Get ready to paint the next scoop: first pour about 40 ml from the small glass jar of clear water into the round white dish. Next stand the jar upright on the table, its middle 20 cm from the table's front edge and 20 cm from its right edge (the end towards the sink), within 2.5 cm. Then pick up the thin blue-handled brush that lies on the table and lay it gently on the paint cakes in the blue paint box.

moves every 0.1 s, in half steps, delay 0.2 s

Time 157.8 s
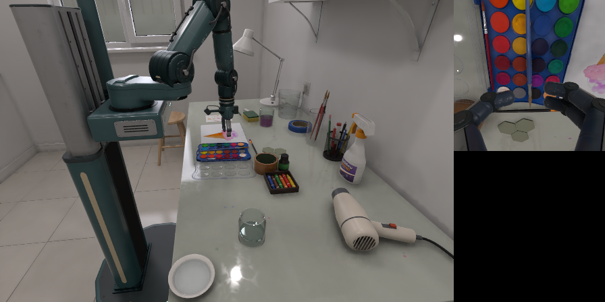C530 R499605472500600500487500599030t500477608i510522609m490522610e488493459

R496474501
R488464498e465468525
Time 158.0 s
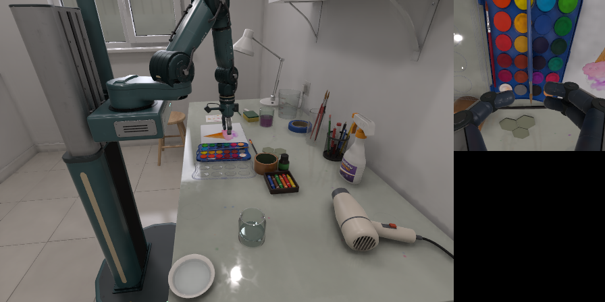C530 R499602471500600500487500599030t500477608i510522609m490522610e489490460

R483464493
hold
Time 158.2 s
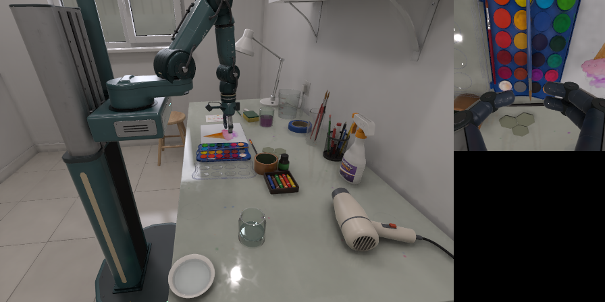C530 R501601472500600500486500599030t500477608i510522609m490522610e490488464

R495492493
hold
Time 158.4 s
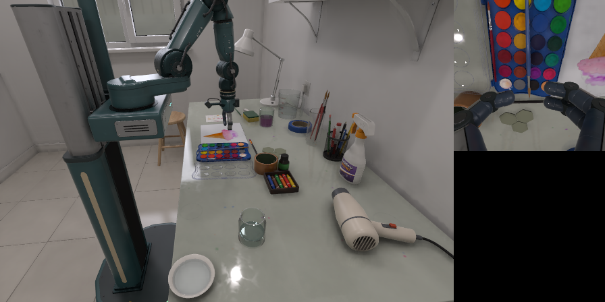C530 R499598472500600500486500599030t500477608i510522609m490522610e486485465

hold
hold
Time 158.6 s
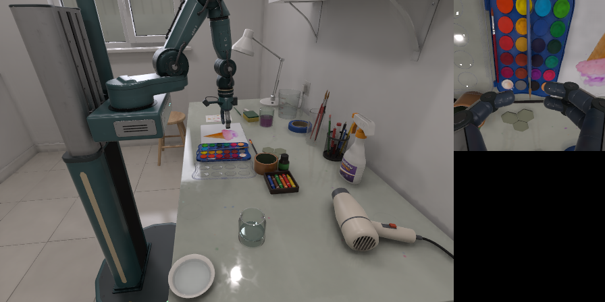C530 R498597471500600500486500599030t500477608i510522609m490522610e485484465

hold
hold
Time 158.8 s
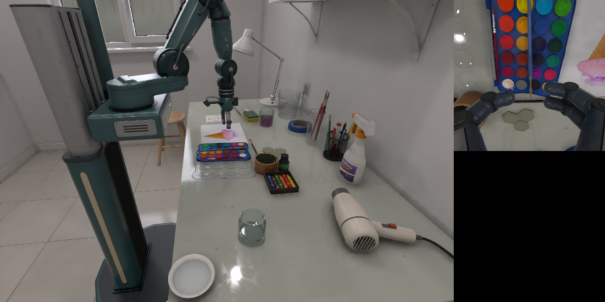C530 R499597471500600500486500599030t500477608i510522609m490522610e485485465

hold
hold
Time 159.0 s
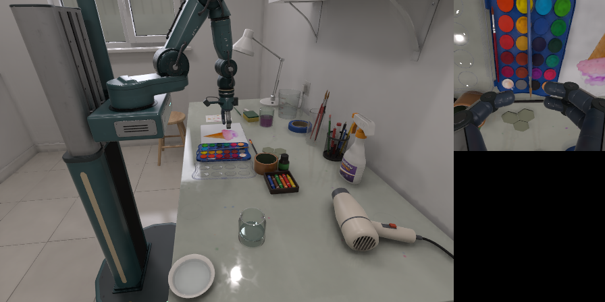C530 R499597471500600500487500599030t500477608i510522609m490522610e485484465

hold
hold
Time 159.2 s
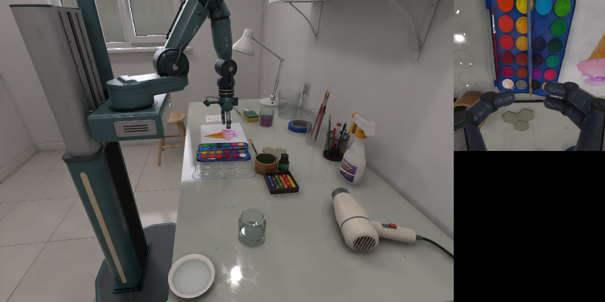C530 R499597471500600500487500599030t500477608i510522609m490522610e485484465

hold
hold
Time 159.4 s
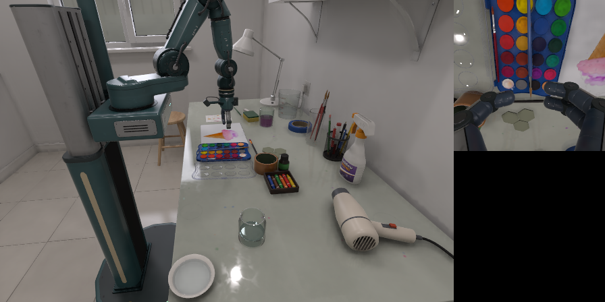C530 R499597471500600500487500599030t500477608i510522609m490522610e485485465

hold
hold
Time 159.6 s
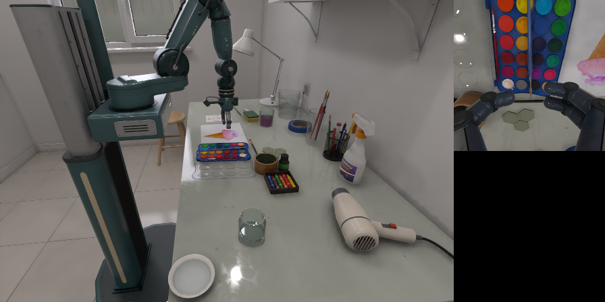C530 R499597471500600500487500599030t500477608i510522609m490522610e485485465

hold
hold
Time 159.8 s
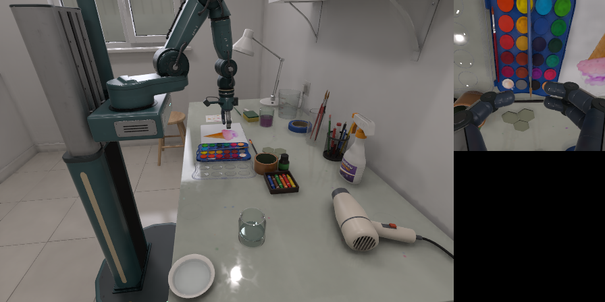C530 R499597471500600500487500599030t500477608i510522609m490522610e485485465

hold
hold
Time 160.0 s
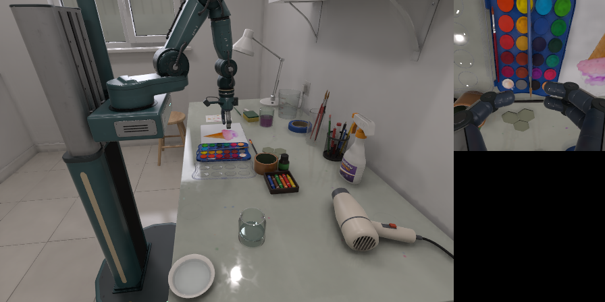C530 R499597471500600500487500599030t500477608i510522609m490522610e485485465

done
